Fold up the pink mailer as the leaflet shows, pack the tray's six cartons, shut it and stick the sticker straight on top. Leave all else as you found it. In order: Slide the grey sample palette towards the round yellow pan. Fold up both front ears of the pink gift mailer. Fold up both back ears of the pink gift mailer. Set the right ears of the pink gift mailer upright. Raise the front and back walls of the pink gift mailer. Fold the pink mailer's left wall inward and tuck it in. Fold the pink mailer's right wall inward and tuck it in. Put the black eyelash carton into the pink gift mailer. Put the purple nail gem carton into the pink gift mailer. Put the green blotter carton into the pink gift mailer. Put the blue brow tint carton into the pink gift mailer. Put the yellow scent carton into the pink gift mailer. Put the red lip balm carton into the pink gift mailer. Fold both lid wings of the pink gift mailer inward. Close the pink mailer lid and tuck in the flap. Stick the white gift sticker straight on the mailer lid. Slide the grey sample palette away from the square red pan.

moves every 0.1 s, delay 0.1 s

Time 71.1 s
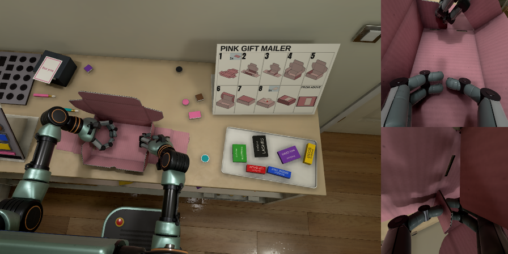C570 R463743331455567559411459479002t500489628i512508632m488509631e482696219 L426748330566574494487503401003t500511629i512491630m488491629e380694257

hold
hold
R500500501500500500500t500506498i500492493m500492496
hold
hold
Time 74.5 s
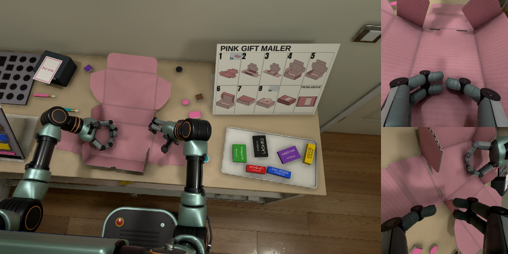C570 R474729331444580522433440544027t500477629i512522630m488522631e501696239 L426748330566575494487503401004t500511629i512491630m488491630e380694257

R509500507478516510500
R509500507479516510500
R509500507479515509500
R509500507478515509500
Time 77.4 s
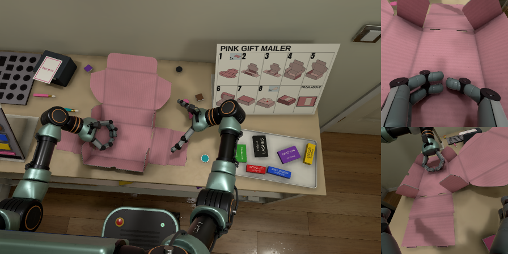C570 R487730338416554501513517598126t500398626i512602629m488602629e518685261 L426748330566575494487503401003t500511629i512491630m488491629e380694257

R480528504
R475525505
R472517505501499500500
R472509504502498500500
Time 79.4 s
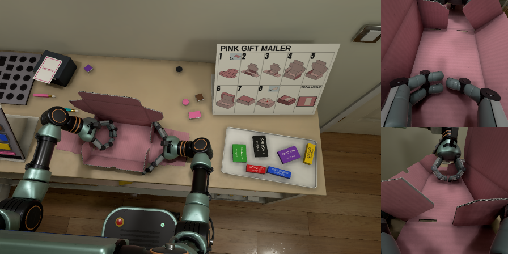C570 R457745323406531517513486598126t500398625i512605626m488602628e502695241 L426748330566575494487503401003t500511629i512491630m488491629e380694257

hold
R498501499499500500500t500508507i500499501m500491505
R499499502496500500500t500512511m500486509
R501498504494499500500t500512510m500487508
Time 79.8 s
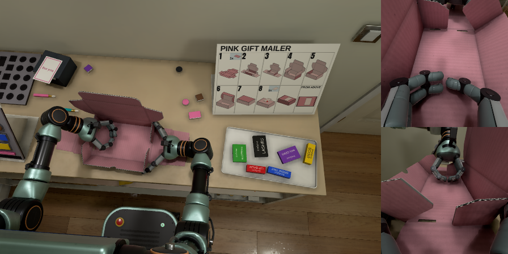C570 R457745323406530518514486598126t500399627i512603628m488601630e502695241 L426748330566575494487503401003t500511629i512491630m488491629e380694257

R502497505493499500500t500502502i500497503m500499501
R502496506493500500500t500502500i500494505m500499501 Lm500480512
R502496506492501501500t500503502i500489508m500495503
R502496506493500501500i500490507
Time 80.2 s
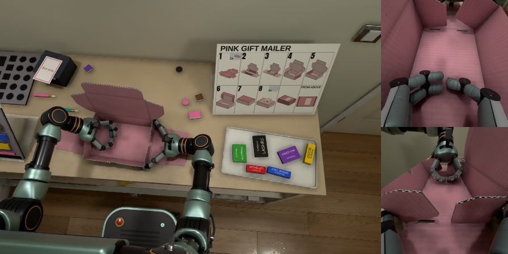C570 R458744324406531514513494599126t500405632i512603628m488595633e503695244 L426748330566575494487503401003t500511629i512491630m488491630e380694257

R501497504t500504503i500494504
Rt500506504i500496503m500496502
Rt500507504i500496502m500495502
Ri500495503m500494503
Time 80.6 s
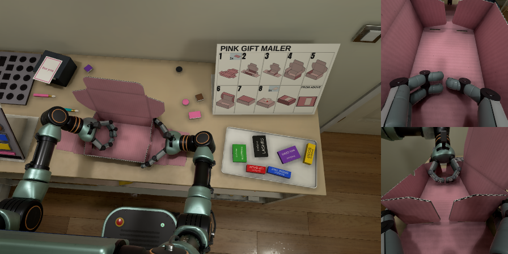C570 R459743326406531513513500599126t500407634i512597632m488590636e503694246 L426748330566575493487503401003t500511629i512491630m488491630e380694257

Rt500506504m500494503
Rt500506504m500494504
Rt500507504m500493504
Rt500508504i500495503m500492504
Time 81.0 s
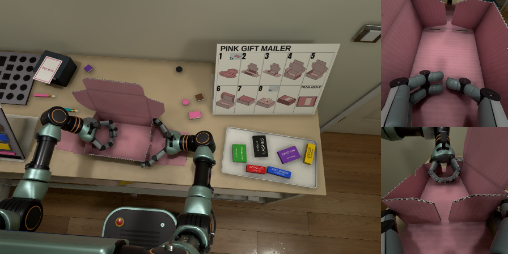C570 R459742326406531512513500599126t500409635i512595633m488588637e503694246 L426748330566575494487503401003t500511629i512491630m488491630e380694257

Rt500508504m500490505
Rt500507504i500495503m500489505
Rt500507504m500489506
Rt500508505m500488506
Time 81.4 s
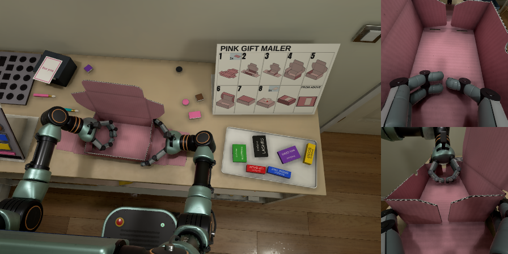C570 R459742326406531512513500599126t500412637i512593634m488586638e503694246 L426748330566575494487503401003t500511629i512491630m488491630e380694257

Rt500509505i500496502m500488506
Rt500510506i500495503m500485507
Rt500511505i500495503m500484507
Rt500511506i500495503m500482508
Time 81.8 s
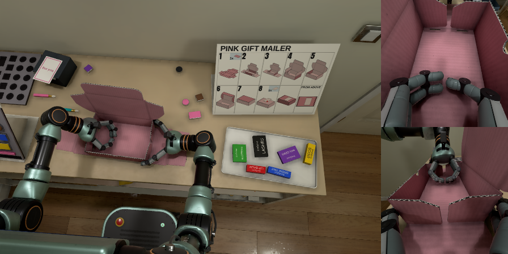C570 R460742326406531512513500599126t500414638i512590636m488584640e504694246 L426748330566575494487503401003t500511629i512491630m488491630e380694257

Rt500512506i500495503m500481508
Rt500511505i500489505m500482507
Rt500513506i500488505m500481507
Rt500514506i500490504m500480507
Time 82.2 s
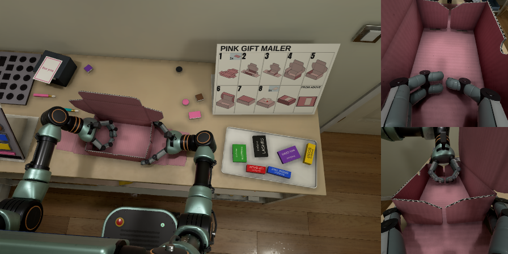C570 R460742326406531512513500599126t500417640i512583640m488581641e504694246 L426748330566575494487503401004t500511629i512491630m488491630e380694257

Rt500515506
Rt500514506i500492504
Ri500491504
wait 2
Rt500513505i500490504 L496494497
L491476497498502500500
Rt500513506i500489505m500481507 L486464499
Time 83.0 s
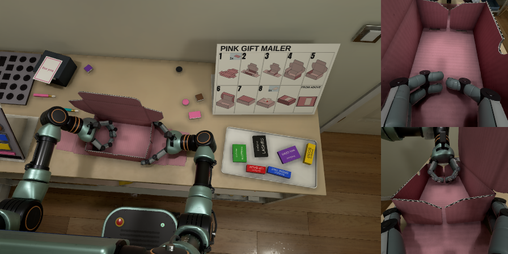C570 R460742326406531512513500599126t500417640i512580641m488580642e504694246 L425746330566575493487502401006t500511629i512491630m488485635e379695256

L480460497m500509495
R499500498 L475463495m500517490
R499499499i500490504m500484506 L473468495500500499500m500516491
R500495503499498500500 L475476495500498499500m500509494
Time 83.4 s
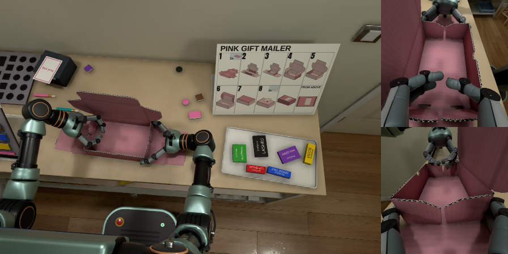C570 R459742327406531513513500599126t500415639i512578642m488578643e503695246 L417731329566575492486501401008t500511629i512491630m488481636e373695256

R500491506500496500500 L479483495499497499500
R500488508500495500500 L482486494499496500500
R500488508500496500500i500489504 L484486495500496500500
R500491505500497500500 L490491496
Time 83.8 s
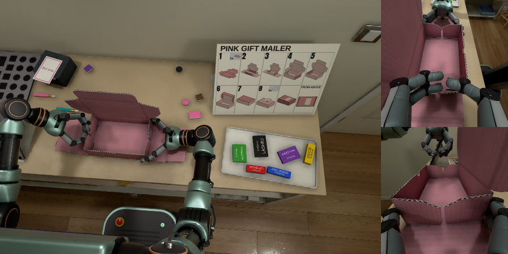C570 R459739329405531508509501600126t500415639i512578642m488578643e503693250 L407723327566575494490501400004t500511629i512491630m488490631e362695254

R500497501500499500500
Ri500488504m500485505
hold
hold
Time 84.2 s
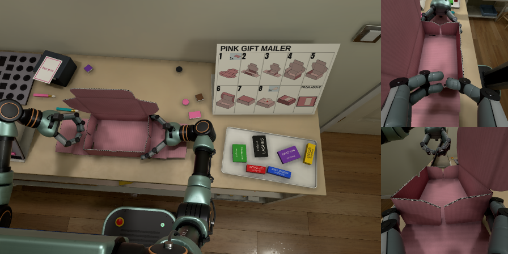C570 R459737330405531506507501600126t500415639i512578642m488578643e503693252 L405721327567574495492501400004t500511629i512491630m488490631e359694253

Ri500487505m500486505
R500499497 L500500500
R500498497
hold
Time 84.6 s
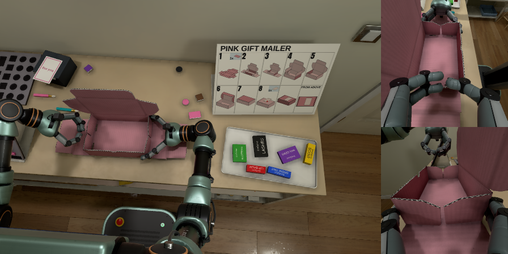C570 R459737330405531506507501600126t500414639i512577643m488578643e503693252 L405721327567574495492501400004t500511629i512491630m488490631e359694253

L500500499
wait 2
B500496500
B500484500
B500469500
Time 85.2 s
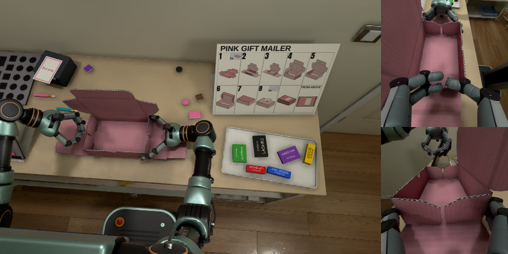C570 R459737330405531506507501600126t500414639i512577643m488578643e504693252 L405721327567574495492501400004t500511629i512491630m488490631e359694253

B500455500
B500447500
B500448500
B500453500
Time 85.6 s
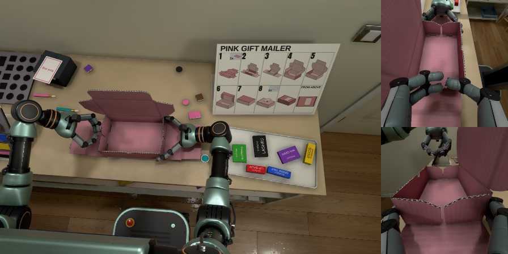C570 R477737329405531506507501600126t500414639i512577643m488578643e521693250 L423721326567574495492501400004t500511629i512491630m488490631e377694252

B500466500
Rm500487505 B500482500
hold
hold
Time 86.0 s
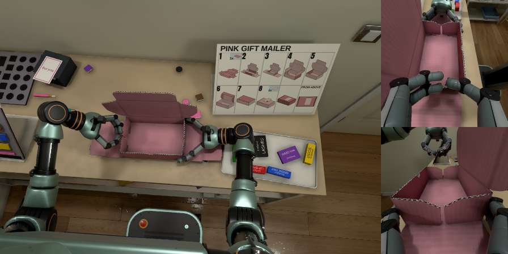C570 R493737328405531506507501600126t500414639i512577643m488578643e536693249 L439721325566575495492501400004t500511629i512491630m488490631e392694251

hold
hold
hold
hold
